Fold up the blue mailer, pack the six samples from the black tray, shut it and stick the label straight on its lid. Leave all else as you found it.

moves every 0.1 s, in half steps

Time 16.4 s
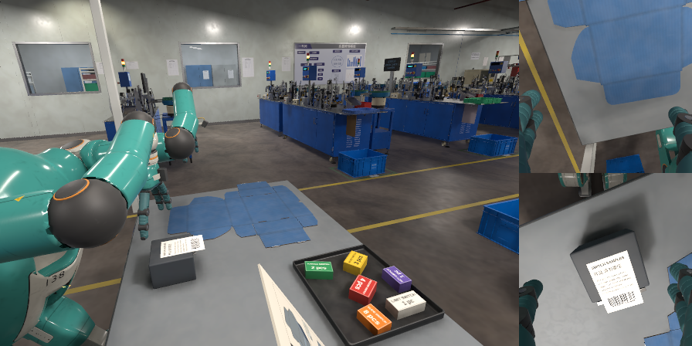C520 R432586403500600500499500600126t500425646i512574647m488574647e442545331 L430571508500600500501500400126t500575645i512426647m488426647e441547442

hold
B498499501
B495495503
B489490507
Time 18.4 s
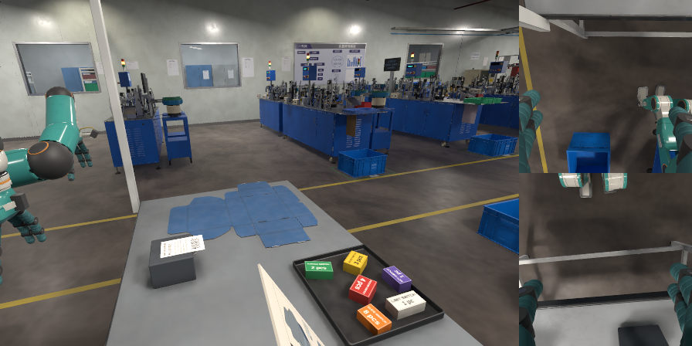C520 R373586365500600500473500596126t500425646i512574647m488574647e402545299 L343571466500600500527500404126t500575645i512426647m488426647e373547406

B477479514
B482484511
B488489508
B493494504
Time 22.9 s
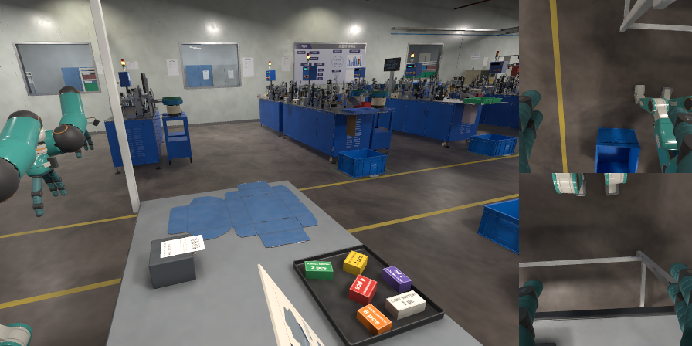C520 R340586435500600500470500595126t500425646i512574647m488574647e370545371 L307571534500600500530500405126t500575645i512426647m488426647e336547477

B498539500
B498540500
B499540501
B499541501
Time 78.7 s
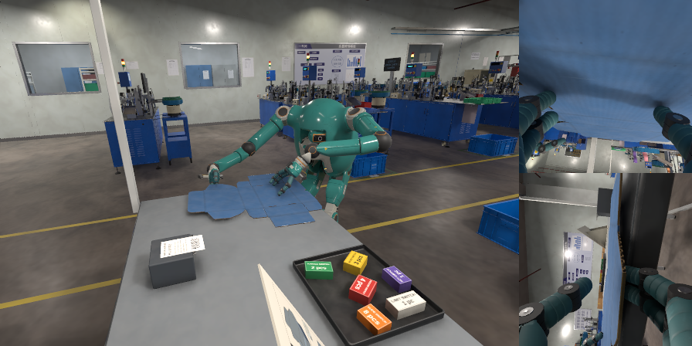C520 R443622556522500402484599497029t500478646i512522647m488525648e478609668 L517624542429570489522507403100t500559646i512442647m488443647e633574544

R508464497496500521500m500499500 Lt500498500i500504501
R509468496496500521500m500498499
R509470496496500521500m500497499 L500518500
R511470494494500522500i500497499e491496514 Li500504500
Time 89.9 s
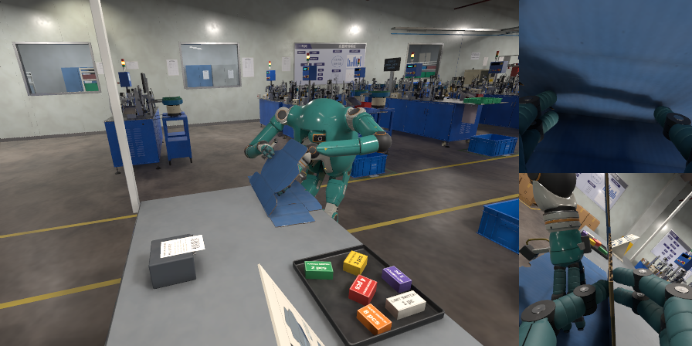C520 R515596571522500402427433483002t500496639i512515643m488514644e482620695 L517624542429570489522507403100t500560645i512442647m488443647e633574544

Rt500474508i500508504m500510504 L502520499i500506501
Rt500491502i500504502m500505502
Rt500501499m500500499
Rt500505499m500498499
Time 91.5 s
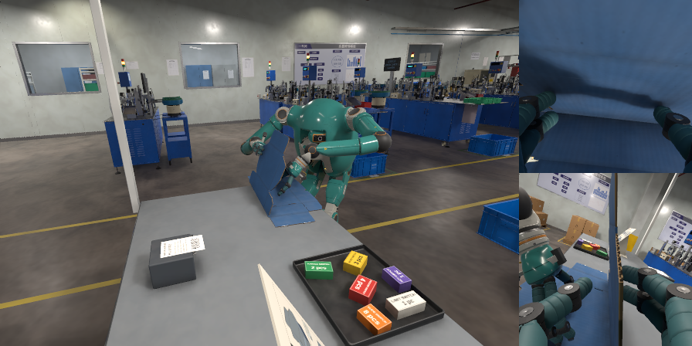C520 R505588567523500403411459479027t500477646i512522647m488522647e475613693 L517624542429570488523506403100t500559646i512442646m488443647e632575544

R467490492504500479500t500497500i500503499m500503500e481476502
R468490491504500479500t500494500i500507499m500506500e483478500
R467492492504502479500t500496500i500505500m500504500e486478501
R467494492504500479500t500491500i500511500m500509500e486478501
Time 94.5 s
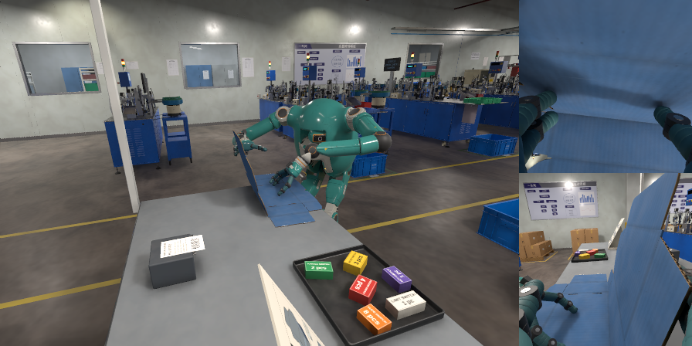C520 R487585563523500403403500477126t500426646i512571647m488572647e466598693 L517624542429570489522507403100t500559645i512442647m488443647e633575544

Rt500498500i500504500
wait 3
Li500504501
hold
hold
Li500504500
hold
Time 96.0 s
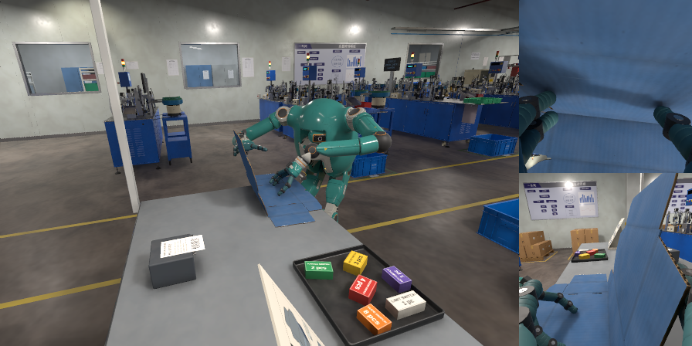C520 R487585563523500403403500477126t500424646i512573647m488574646e466598693 L517624542429570488522506403100t500559645i512442646m488443647e632575544

Ri500501500
hold
Ri500501500
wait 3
Li500504502
Ri500499500
hold
hold
Li500504501
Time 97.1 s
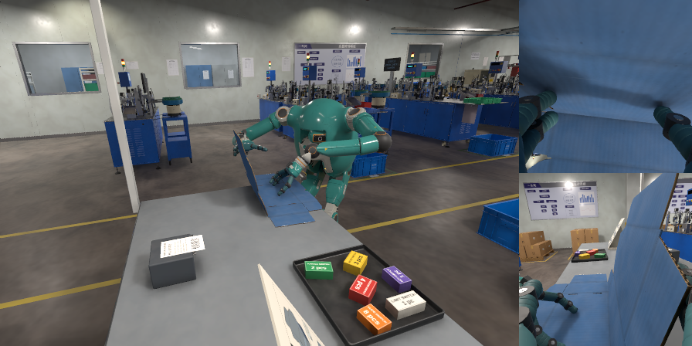C520 R487585563523500403403500477126t500424646i512575647m488574646e466598693 L517624542429570489522507403100t500559645i512442647m488443647e633574544

hold
Ri500501500
hold
Li500504500
hold
Ri500499500
hold
Li500504501
hold
hold
hold
hold
hold
hold
hold
hold
hold
Li500503501
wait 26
Li500504501
hold
hold
hold
hold
Lt500500501
hold
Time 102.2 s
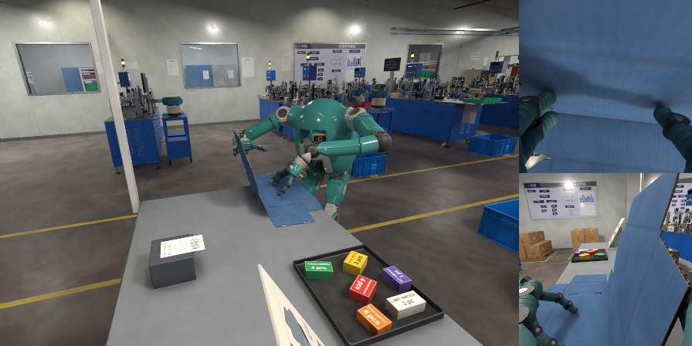C520 R487585563523500403403500477126t500424646i512574647m488574646e466598693 L517624542429570488522506403100t500559646i512442647m488443647e632575544

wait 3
Li500503501
Lt500500499
hold
hold
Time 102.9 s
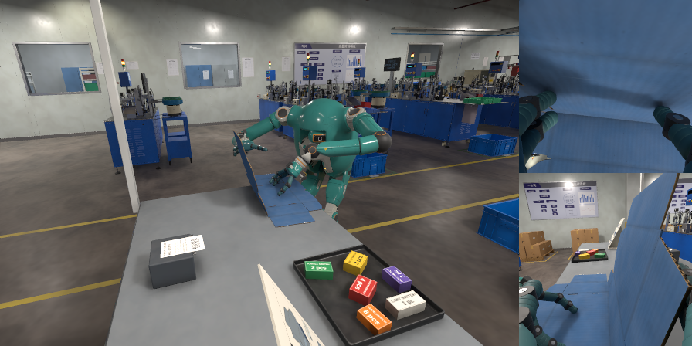C520 R487585563523500403403500477126t500424646i512574647m488574646e466598693 L517624542429570489522507403100t500559645i512442647m488443647e632575544

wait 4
Lt500499501
hold
hold
hold
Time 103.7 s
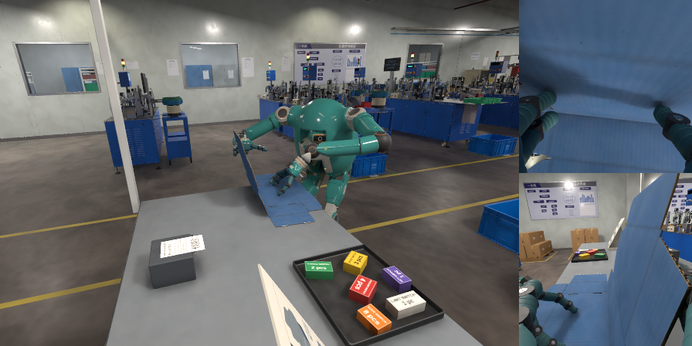C520 R487585563523500403403500477126t500424646i512574647m488574646e466598693 L517624542429570488522506403100t500559646i512442647m488443647e632575544

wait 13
Li500503500
hold
hold
Lt500500499
Li500503501
hold
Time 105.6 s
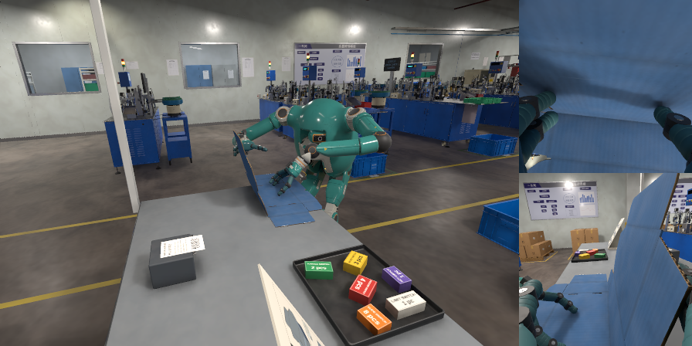C520 R487585563523500403403500477126t500424646i512574647m488574646e466598693 L517624542429570488522506403100t500559645i512442646m488443647e632575544

hold
Lt500500501
hold
hold
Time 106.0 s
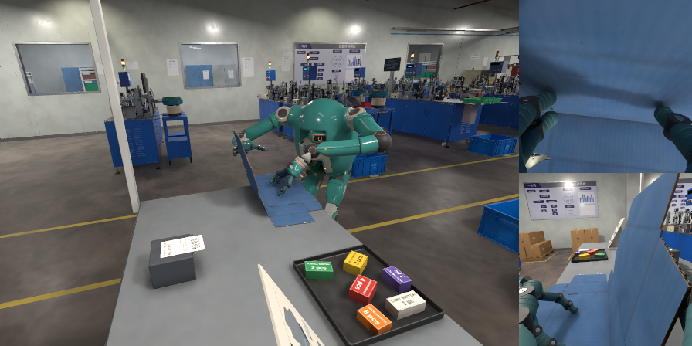C520 R487585563523500403403500477126t500424646i512574647m488574646e466598693 L517624542429570489522507403100t500559645i512442646m488443647e632575544

hold
Li500503501
hold
hold
Lt500499501
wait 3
Li500503501
hold
hold
Lt500500499
hold
hold
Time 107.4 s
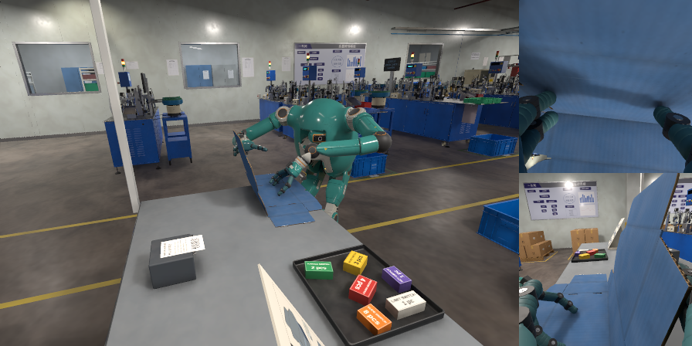C520 R487585563523500403403500477126t500424646i512574646m488574646e466598693 L517624542429570489522507403100t500559645i512442647m488443647e632575544

hold
hold
Lt500500501
hold
hold
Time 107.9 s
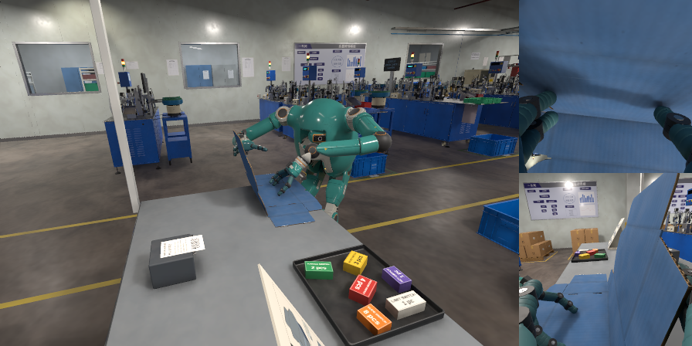C520 R487585563523500403403500477126t500424646i512574646m488574646e466598693 L517624542429570489522507403100t500559646i512442647m488443647e632575544

hold
Lt500499500
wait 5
Li500502501
hold
hold
hold
R485502496503500490500
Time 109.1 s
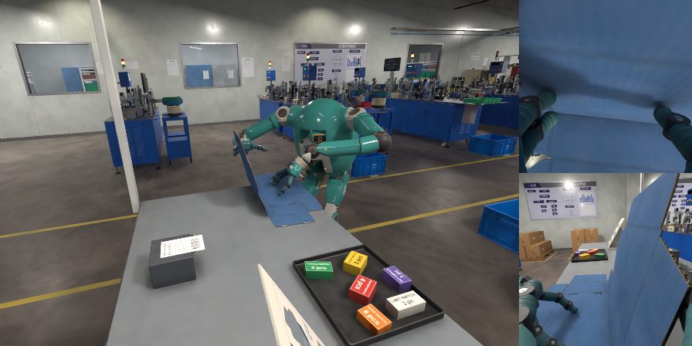C520 R487585563523500403403501477126t500424646i512574646m488574646e466598693 L517624542429570489522507403100t500559645i512442647m488443647e633575544

R469502495504502482500e494486502
R464502495504502479500e502502499 Lt500500501
R465504493506500478500e508516494
R466506491505500476500e510520490
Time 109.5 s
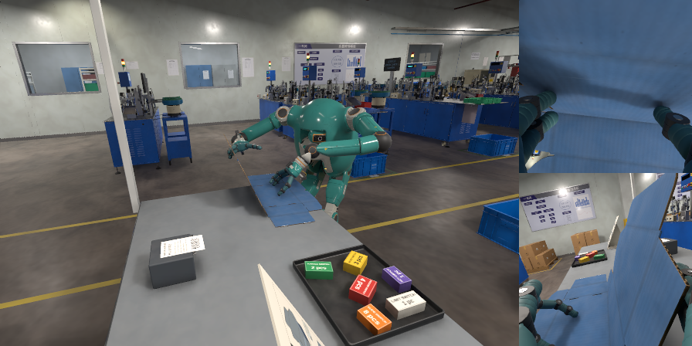C520 R479585562522500402404517478126t500424646i512574647m488574646e466598693 L517624542429570488522506403100t500559646i512442647m488443647e633574544

R466508491503500478500
R466512491504500479500 Li500502500
R466514491506500478500
R466514491506500478500
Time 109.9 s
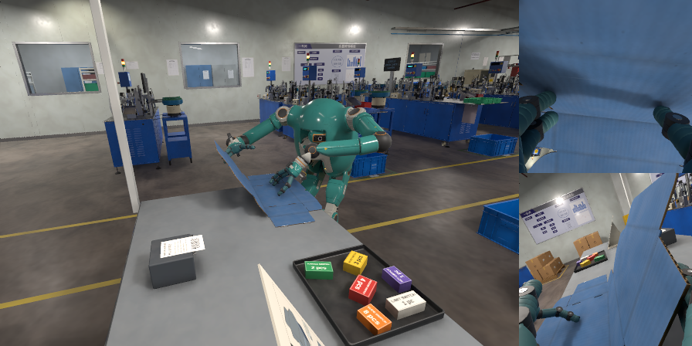C520 R472587561522500403408534479126t500424646i512574647m488574646e468602690 L517624542429570488522506403100t500559646i512442647m488443647e632574544

R468512491504500479500 Lt500500499
R481508494
R493504498502502496500
Li500503501
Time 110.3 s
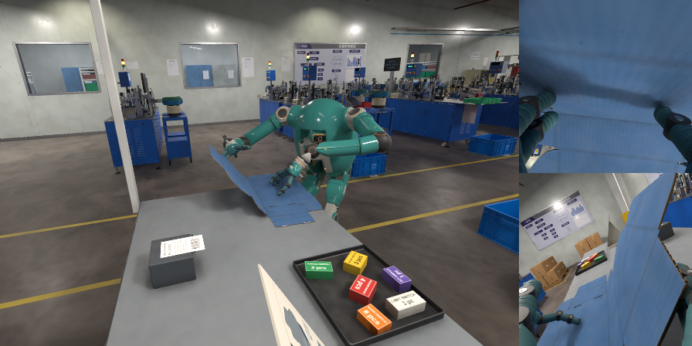C520 R469588560522500402411541480126t500424646i512574647m488574646e469604689 L517624542429570489522507403100t500559645i512442646m488443647e632575544

R499502498500500500500
hold
hold
Lt500500501
hold
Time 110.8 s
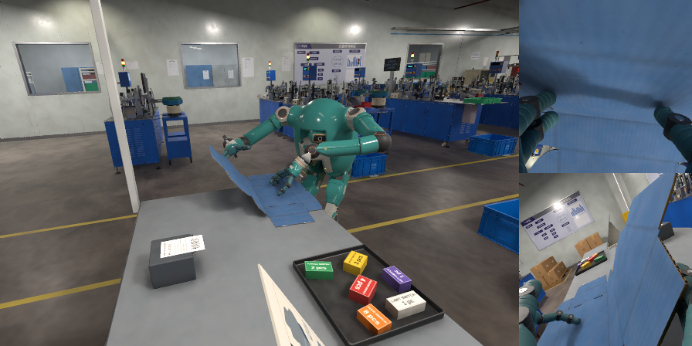C520 R469588560522500402411541480126t500424646i512574647m488574646e469604689 L517624542429570489522507403100t500559645i512442646m488443647e632574544

hold
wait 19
Lt500500499
hold
hold
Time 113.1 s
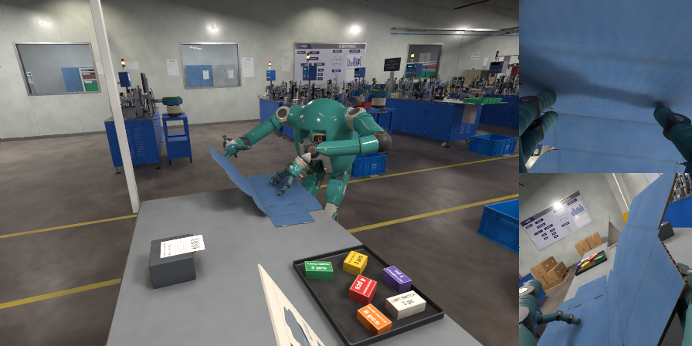C520 R469588560522500402411541480126t500424646i512574647m488574646e469604689 L517624542429570489522507403100t500559645i512442646m488443647e632575544

hold
Lt500499501i500502501
hold
hold
hold
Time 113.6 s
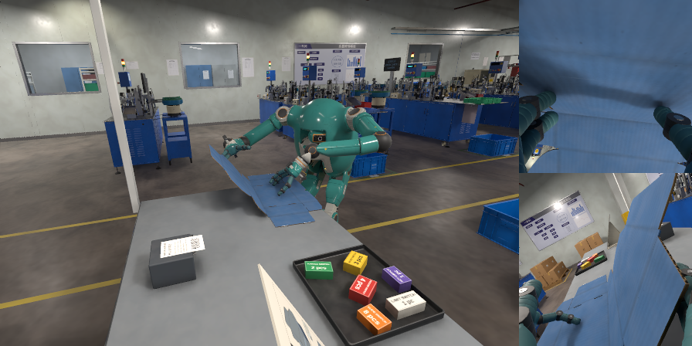C520 R469588560522500402411541480126t500424646i512574647m488574646e469604689 L517624542429570489522507403100t500559645i512442647m488443647e632574544

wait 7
Li500503501
hold
hold
hold
hold
hold
R517494502497500512500t500509500i500491500m500491500
R535488507495500524500t500508501i500498501m500498501
R543488508494500529500t500507502i500495502m500495502
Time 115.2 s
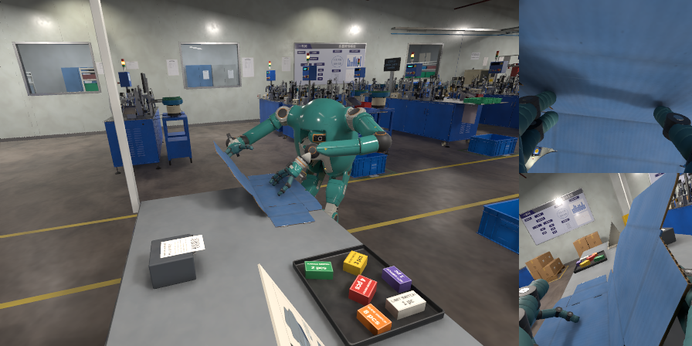C520 R474587561522500402407530479121t500432646i512570647m488569647e468603690 L517624542429570489522507403100t500559645i512442647m488443647e633574544

R543490508494500529500t500509502i500493502m500492502
R543492508494500529500t500513503i500487503m500487503
R544494509494500529500t500509501i500491501m500491501e488478511
R544496509493498528500t500507501i500493501m500494501e500500507
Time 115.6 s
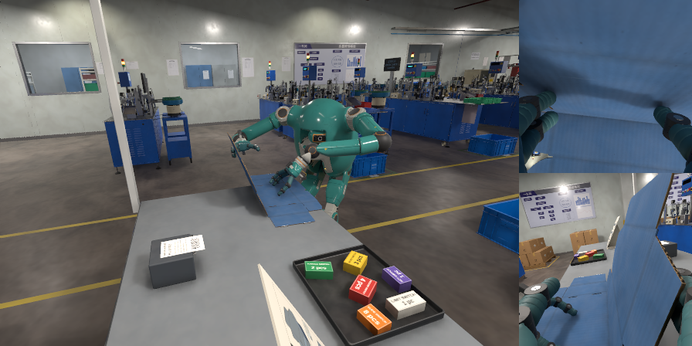C520 R483585563522500402403507478099t500443649i512560649m488559649e465597693 L517624542429570489522507403100t500559645i512442647m488443647e632574544

R546500508493498528500t500501500i500498500m500499500e510522503
R546502508494500529500t500502500i500498500m500498500e517534500 Lt500499501
R543506508494500529500t500499500i500501500m500501500e522540499
R540504507493500528500t500502500i500498500m500499500e522536499 Li500503500
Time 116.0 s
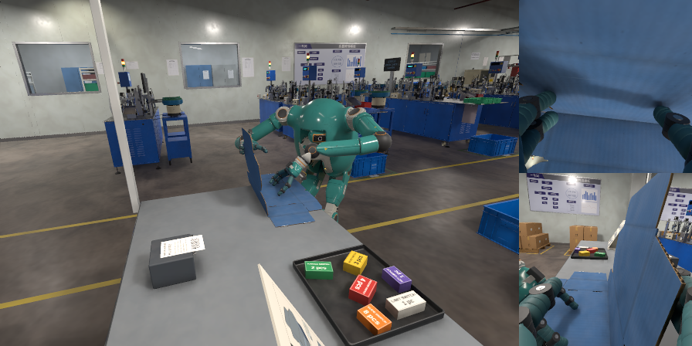C520 R493585565522500403404486478097t500444649i512559649m488557649e468603694 L517624542429570488522506403100t500559646i512442647m488443647e632574544

R543508508493500528500t500503501i500498501m500498501
R543512508494500529500t500507499i500491499m500491499
R542516509494500529500i500493499m500494499
R540516507494500529500t500505498i500494499m500495499
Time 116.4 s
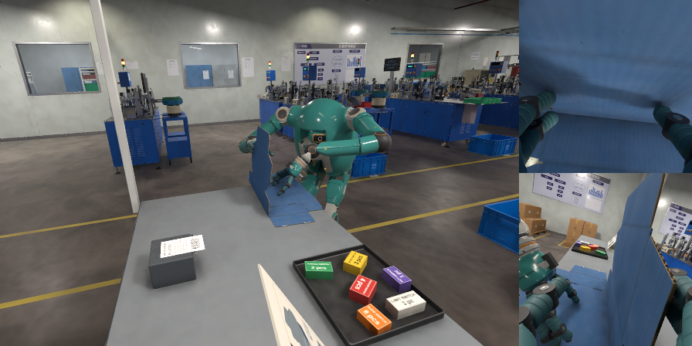C520 R502588567522500402409464480083t500451649i512553649m488550649e473610693 L517624542429570488523506403100t500559646i512442646m488443647e632575544

R540518507494500529500t500500499i500499500m500501499 Li500503501
R540522507494500529500t500501499i500498500m500499499 Lt500500499
R539524509493498528500t500498500i500500499m500501500 Lt500500499
R536526505493498528500t500501500i500498500m500499500
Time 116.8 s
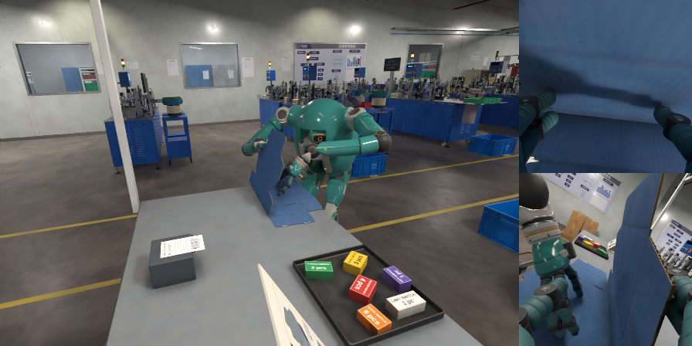C520 R511592569522500402419444482083t500451648i512553648m488550648e478616694 L517624542429570488522507403100t500559645i512442646m488443647e632575544

R534526505493500528500t500502500i500497500m500499500
R521518504496500518500t500508499i500488499m500489498 Lt500500501
Rt500512498i500488499
Rt500511498i500488499m500490499
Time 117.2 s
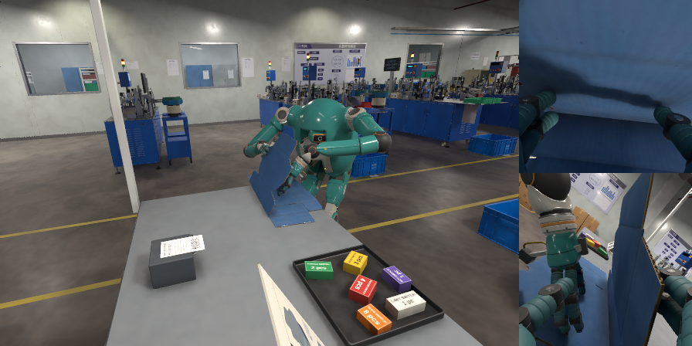C520 R515595570522500402425436483065t500460647i512544647m488541647e480619695 L517624542429570488522506403100t500559646i512442646m488443647e632575544

Rt500512497i500488498m500490499 Li500503501
Rt500514497i500484498m500486498
Rt500514497i500484498m500485498
Rt500513497i500485498m500486498
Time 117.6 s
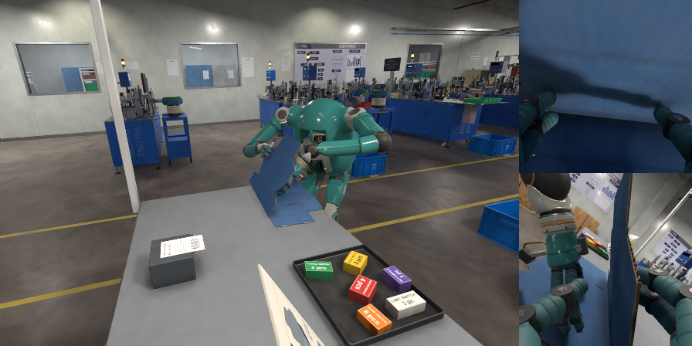C520 R515595570522500403425436483036t500475643i512529646m488527645e480619695 L517624542429570488522506403100t500559646i512442647m488443647e632575544

Rt500511498i500487498m500488498
Rt500509498i500489498m500489498
Rt500507499i500490499m500491499
Rt500506499i500492499m500492499
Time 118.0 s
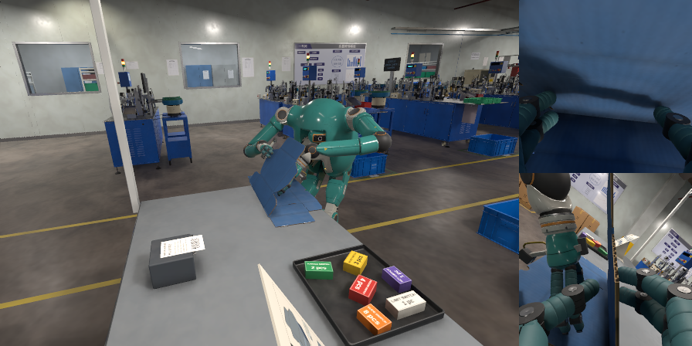C520 R514595570522500403425436483014t500486641i512517644m488517644e480619695 L517624542429570488522506403100t500559646i512442647m488443647e632575544

Rt500506499i500493499m500492499
Rt500505499i500493499m500493499
Rt500505500i500494499m500494499
Rt500504500i500495499m500494499
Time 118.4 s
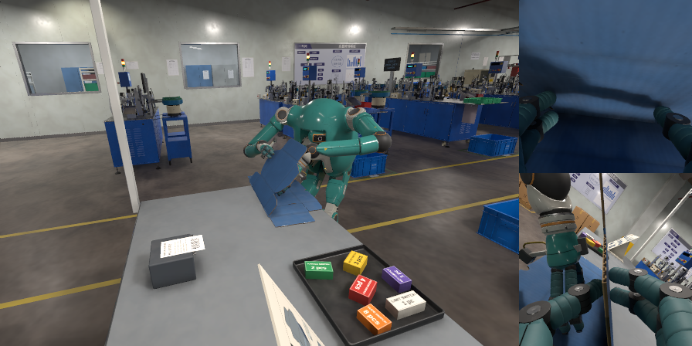C520 R514595570522500403425436483001t500492641i512510643m488510644e480619695 L517624542429570488522506403100t500559646i512442647m488443647e632575544

Rt500504500i500495499m500494499
Rt500504499i500495499m500494499
Rt500505498i500495499m500493498
Rt500506498i500494499m500493498 Lt500499500
R500502497m500493498
hold
Rt500507498i500494498m500492498
Rt500507497m500492497
Rt500508497i500493498
Rm500491497
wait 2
L510516503499500498500t500496500m500502500
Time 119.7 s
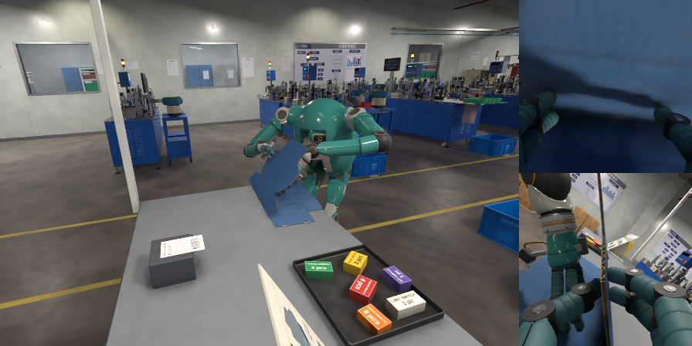C520 R514595570522500402425436483000t500493642i512508645m488509645e480619695 L517624542429570488522506403100t500559645i512442647m488443647e632574544

L519510506496500501500t500491501i500507501m500507501
L534504509492500503500t500481501i500514501m500514501
L544498512490500507500t500480500i500516501m500515501
L548498514488500511500t500478498i500520500m500517500
